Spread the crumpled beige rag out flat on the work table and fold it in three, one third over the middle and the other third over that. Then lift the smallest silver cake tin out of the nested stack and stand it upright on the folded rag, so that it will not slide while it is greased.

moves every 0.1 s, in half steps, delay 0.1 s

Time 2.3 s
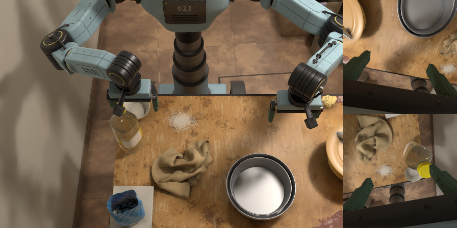C563 R453794401500600500400500504110e400771440 L569800392500600500400500503110e604776449

hold
R500496500 L500496500
R500484500e500484500 L500484500e500484500
R500468500e500468500 L500468500e500466500
R500454500e502456500 L500454500e498458500
R500456500e502458500 L500454500e498460498
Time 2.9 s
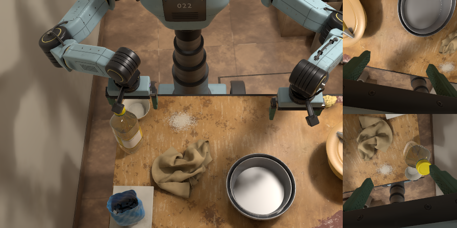C563 R453787401500600500400500504110e400765440 L569794392500600500400500502110e604770448

R500458500e502460500 L500458500e498460498
R500464500e500464500 L500464500e500464500
R500466500e500466500 L500466500e500466500
R500464500e500466500 L500466500e500466500
R500466500e500466500 L500466500e500466500
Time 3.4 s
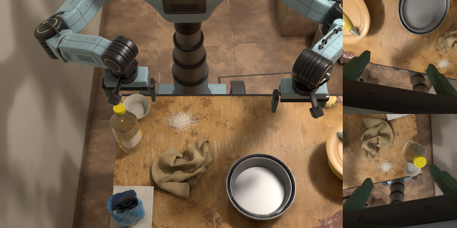C563 R453776401500600500400500504110e400754440 L569783391500600500400500502110e604760448

R500468500e500466500 L500466500e500466500
R500468500e500468500 L500468500e500468500
R500472500e500470500 L500472500e502470500
R500482500e496476501 L500482500e504474501
hold
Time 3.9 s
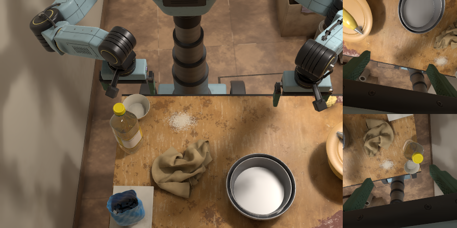C563 R454769401500600500400500504110e400746440 L569775392500600500400500503110e604751449

hold
L500502500
hold
hold
R532528499491512507460e510486498
R566558498484524513460e529470493
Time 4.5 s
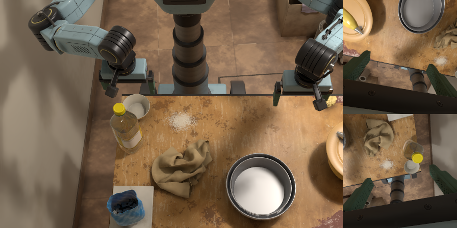C563 R454769400499600499400499505108e401745440 L569775392500600500400500502110e605751449

R579568500480526515460e543462491
R577568500478526514460e553462490
R569568499478526512463e562484484
R560570497477526510500e562508482
R550578494479522507500e554522483
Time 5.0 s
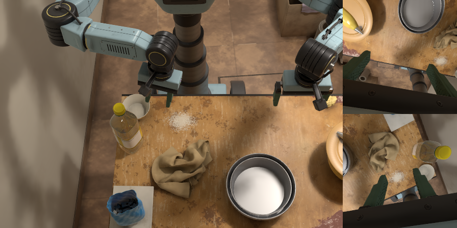C563 R474788400483597482405489531036e416739436 L569775392500600500400500503110e604751449

R540582494481518505500
R523588492484516502500
R507594491486514502500
R496598488488510502500
R490600487488508502500
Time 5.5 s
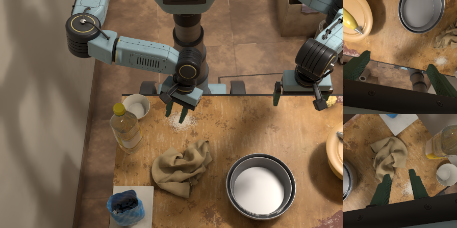C563 R481813398475592470412491548035e425751433 L569775392500600500400500503110e604751449

R488602488488508500500e503564495
R488602488488510500500e504570499
R486602488488510500500e507568503
R488600488488508500500
R488600488488508500500
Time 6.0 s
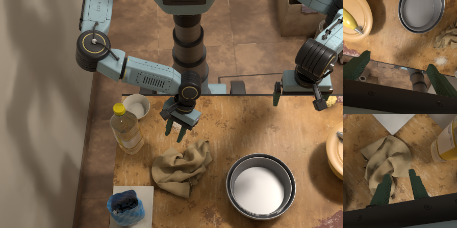C563 R478841395471588463417496556035e427768433 L569775391500600500400500503110e605751449

R488596490490508500500
R493558493
R498518498
hold
hold
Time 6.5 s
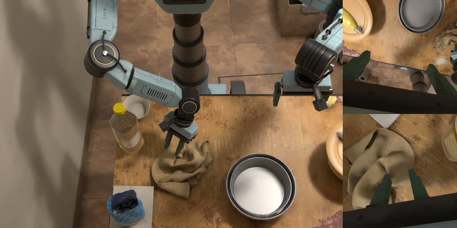C563 R476858393469586459420500560035e429776434 L569775391500600500400500503110e605751449

R500514498498500500500
R498528498
R498534502
R498530502
R500518500
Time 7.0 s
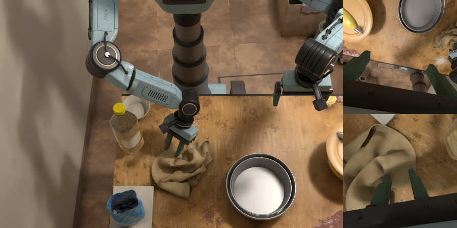C563 R476863393469586458420500560035e431780435 L569775392500600500400500503110e605751449

R500506500
hold
hold
R500502500
R500508500
R500512500
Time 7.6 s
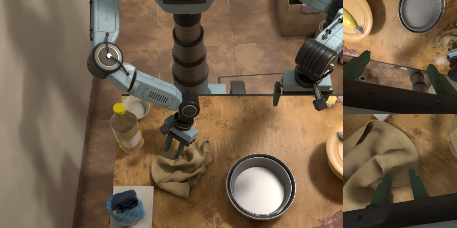C563 R476865393469585458420500560035e431781436 L569775392500600500400500503110e605751449

R500510500
R502510500
R502512500
R500512500
R500500500
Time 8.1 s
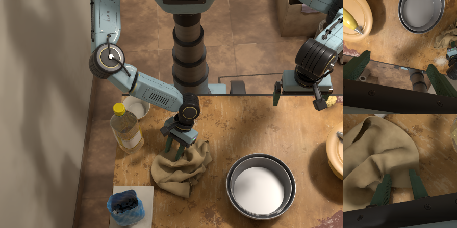C563 R476868393469585458420500560035e432783436 L569775392500600500400500503110e605751449

hold
hold
hold
hold
hold
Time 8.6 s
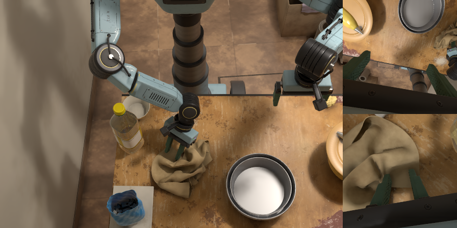C563 R476867393469585458420500560035e432782436 L569775392500600500400500503110e605751449

R500502500
R498504500
R498504498
R498506498
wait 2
R498506498500500500490
R498508498500500500490
R498506500500500500490
R500506500500500500490
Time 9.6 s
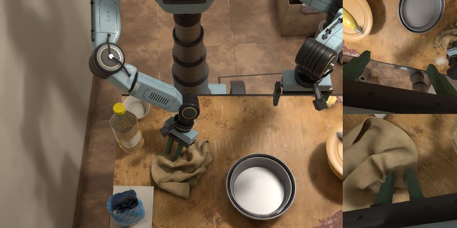C563 R475868393469585458420500560025e432783436 L569775392500600500400500503110e605751449

R500508500502500498490
R500508500502500498492
R498508500500500500494
hold
hold
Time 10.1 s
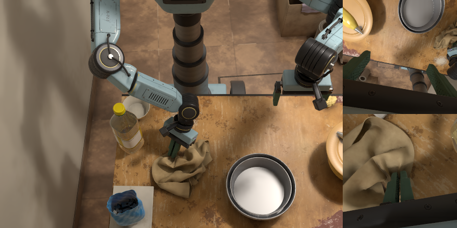C563 R475868392469585458420501560005e432783436 L569775392500600500400500503110e605751449

hold
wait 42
R507472507504498499500 L494512501497510507460e512500510
R516436514506496499500 L486522504492522511460e523502521
R520414513506496499495 L485526506490526514460e523510521
R519414515506496499500 L485526508490526514465
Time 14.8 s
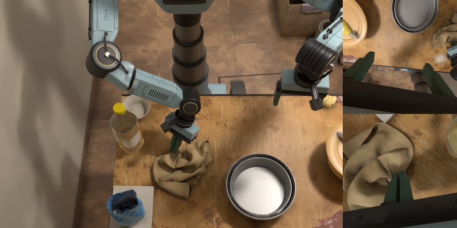C563 R478856395471587460419499558002e430775434 L567779392493600496401493516081e608752452

R516414514506496499500 L485528508490526514500
R516412514504496499500 L485530508488526516500
R517410518504494497500 L486534512486528516500
R515406518504492497500 L486538514486530516500
R513404518502492498500 L486542514484530517500
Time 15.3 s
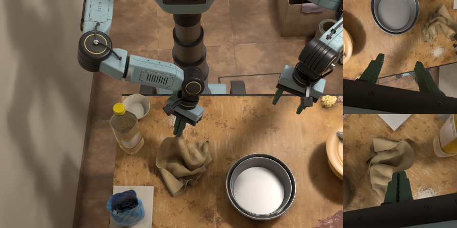C563 R483831399475589462415499553002e426761432 L562788395477597489411483542060e615759459

R513402520499490496500 L486546516482530517500
R513400520499490496500 L487548520480530517500
R513400520499490496500 L485548521480530517500
R511400520499490496500 L485548521480530517500
R511400519499490496500 L487548518478530516500
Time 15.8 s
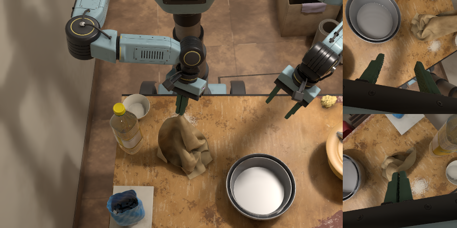C563 R486803405483589459411503545002e422745434 L558801401457588481430481569060e623766472

R511404519497490496500 L487546520478528516500
R511406517493490497500 L487546522478528516500
R508410513491490497500 L485546521480528515500
R506414511491492497500 L485546521480526515500
R505418507490494500500 L485544523480526515500
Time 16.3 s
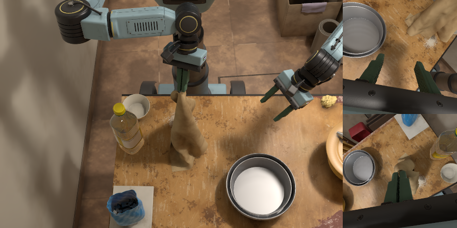C563 R489777409490587452407509536002e420732437 L554814406440577478453489588060e627769482

R505420507486492500500 L487544522480524515500
R505420507486492498500 L487544522480522517500
R503426506488494498500e494442527 L487540522480522515500
R503454504492496499500e495452523 L492524513487514508500
Re498482510
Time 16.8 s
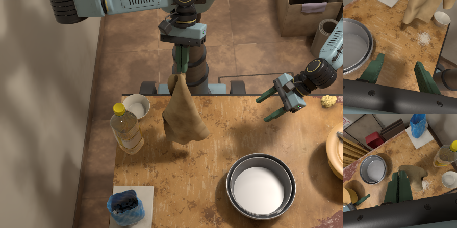C563 R490758411493581442405513529002e419719443 L551824412427564479472500596060e628772486

hold
hold
hold
hold
hold
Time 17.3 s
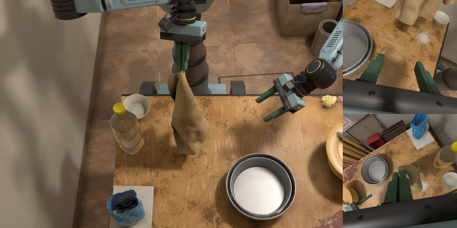C563 R490758411494581442405513529002e419719443 L551825412427564479472500596060e628773486

hold
hold
hold
hold
hold
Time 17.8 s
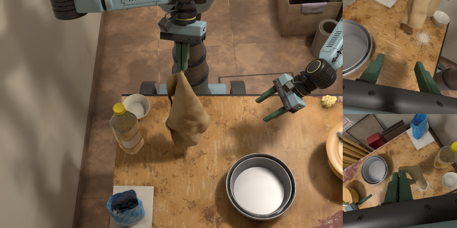C563 R490758411494581442405513529002e419719443 L551825412427564479472500596060e628773486

hold
hold
hold
hold
hold
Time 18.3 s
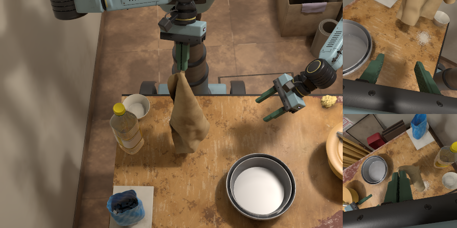C563 R490758411494581442405513529002e419719443 L551825412427564479472500596060e628773486

hold
hold
hold
hold
hold
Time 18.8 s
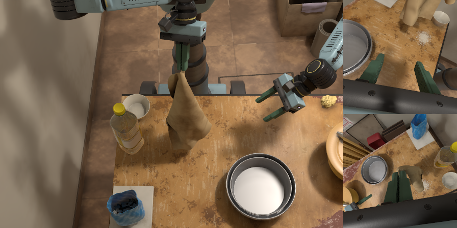C563 R490758411494581442405513529002e419719443 L551825412427564479472500596060e628773486

hold
hold
hold
hold
hold
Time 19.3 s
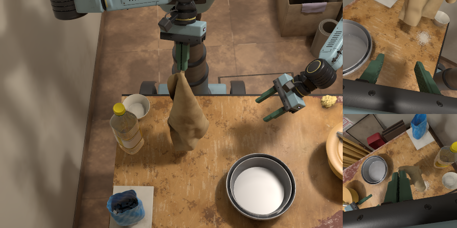C563 R490758411494581442405513529002e419719443 L551825412427564479472500596060e628773486

hold
hold
hold
hold
hold
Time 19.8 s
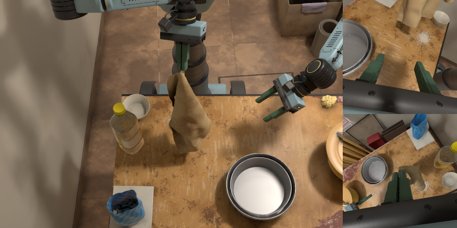C563 R490758411494581442405513529002e419719443 L551825412427564479472500596060e628773486

hold
hold
hold
hold
hold
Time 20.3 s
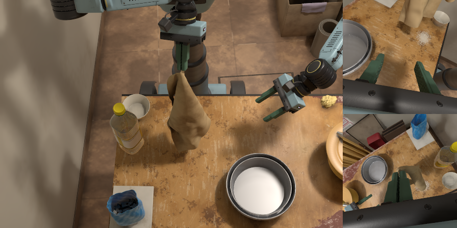C563 R490758411494581442405513529002e419719443 L551825412427564479472500596060e628773486

hold
hold
hold
hold
hold
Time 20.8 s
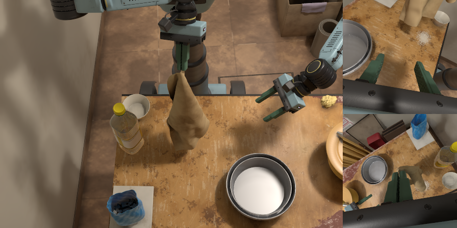C563 R490758411494581442405513529002e419719443 L551825412427564479472500596060e628773486

hold
hold
hold
hold
hold
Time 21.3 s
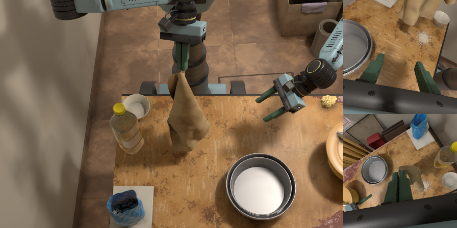C563 R490758411494581442405513529002e419719443 L551825412427564479472500596060e628773486

hold
hold
hold
R500500498502516498500 L478500501498492502485
R502500498505534493500e529482506 L454502505497486505500
R504500499505540493500e534470511 L447500508497484505500
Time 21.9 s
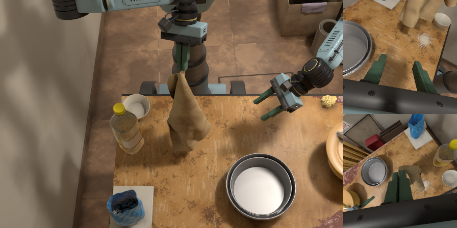C563 R490758410490582444408514537002e420719443 L548825412427563475468501595046e628773486

R504500499503538495500 L447498508497484505500
R504500497501538496500e537474515 L447498508495484507500
R504502497501540494500e537472518 L447500508495484507500
R504500499499540496500e537478515 L449500508497484507500
R502498500498538498500e539476516 L449498508497484509500
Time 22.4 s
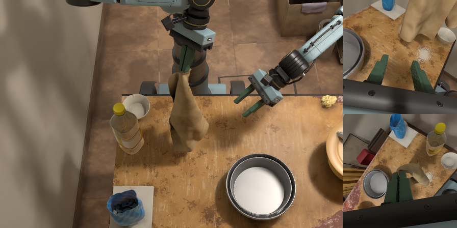C563 R491758410473584454432517572002e433711447 L532825414428558461453502588045e626777483

R502498498496538499500 L448500506495484509500
R504500499496540499500e541484516 L446498506495486509500
R504500499494540499500e544480521 L448498506495486509500
R504498497492538499500 L450498506496484511500
R504498499492538501500e546488519 L449498508496484511500
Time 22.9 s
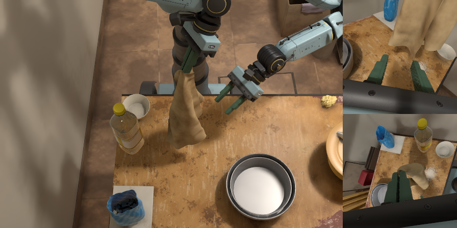C563 R492758410458583463463522590002e444706452 L517824417430550449442501581045e620790481

R502500498492536501500e546488521 L452498505495486509500
R502498500494522501500 L472498502497490507500
hold
hold
hold
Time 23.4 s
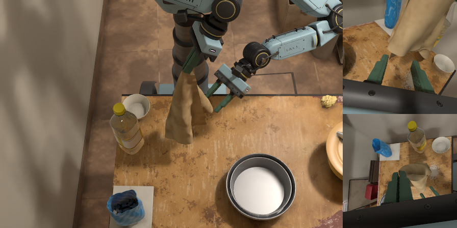C563 R492758410451581468479525594002e450705454 L510824417431545443436500577045e614800481

hold
hold
hold
hold
hold
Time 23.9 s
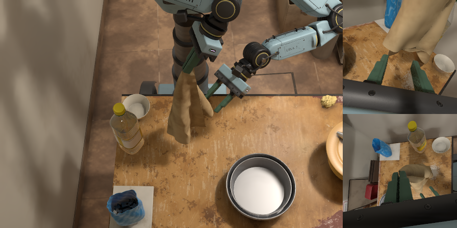C563 R492758410451581467479525594002e450705454 L510824417431545443436500577045e614800481

hold
hold
hold
hold
hold
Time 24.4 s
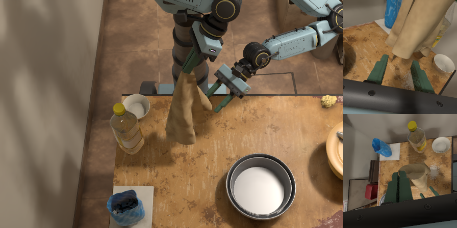C563 R492758410451581467479525594002e450705454 L510824417431545443436500577045e614800481

hold
hold
hold
hold
hold
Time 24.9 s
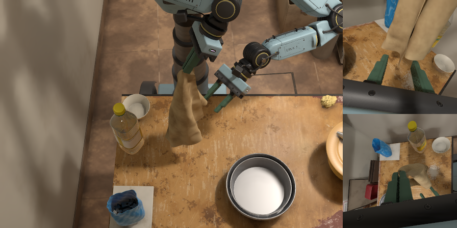C563 R492758410451581467479525594002e450705454 L510824417431545443436500577045e614800481

hold
hold
hold
hold
hold
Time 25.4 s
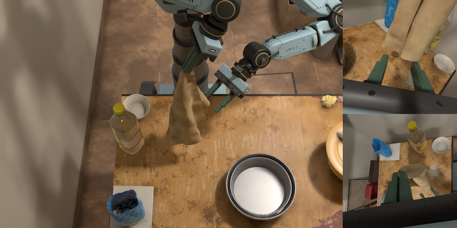C563 R492758410451581467479525594002e450705454 L510824417431545443436500577045e614800481

hold
hold
hold
hold
hold
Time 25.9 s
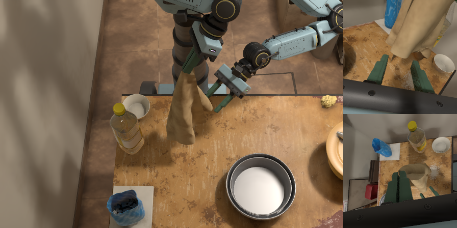C563 R492758410451581467479525594002e450705454 L510824417431545443436500577045e614800481

hold
hold
hold
hold
hold
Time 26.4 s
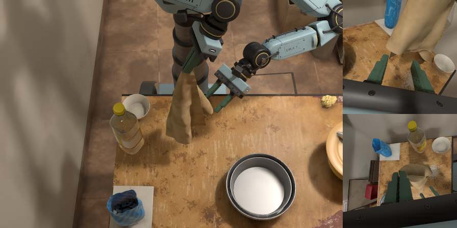C563 R492758410451581467479525594002e450705454 L510824417431545443436500577045e614800481

hold
hold
hold
hold
hold
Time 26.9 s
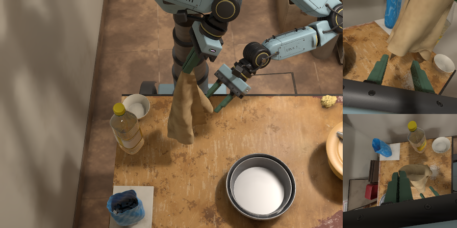C563 R492758410451581467479525594002e450705454 L510824417431545443436500577045e614800481

hold
hold
hold
hold
hold
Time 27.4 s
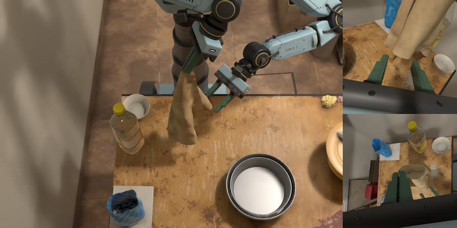C563 R492758410451581467479525594002e450705454 L510824417431545443436500577045e614800481

hold
hold
hold
hold
hold
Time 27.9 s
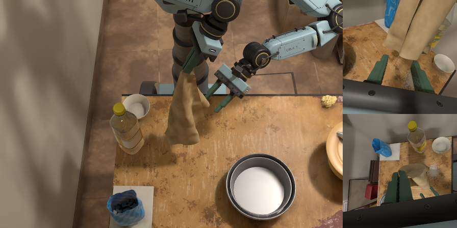C563 R492758410451581467479525594002e450705454 L510824417431545443436500577045e614800481

hold
hold
hold
hold
hold
hold
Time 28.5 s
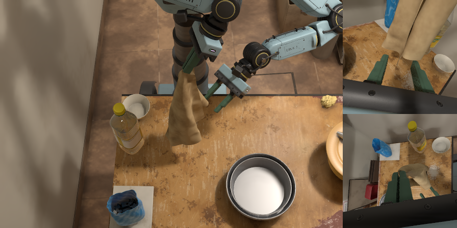C563 R492758410451581467479525594002e450705454 L510824417431545443436500577045e614800481

hold
hold
hold
hold
hold
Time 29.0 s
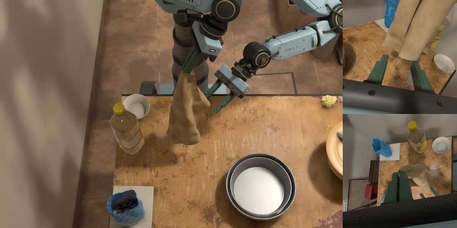C563 R492758410451581467479525594002e450705454 L510824417431545443436500577045e614800481

hold
hold
hold
hold
hold
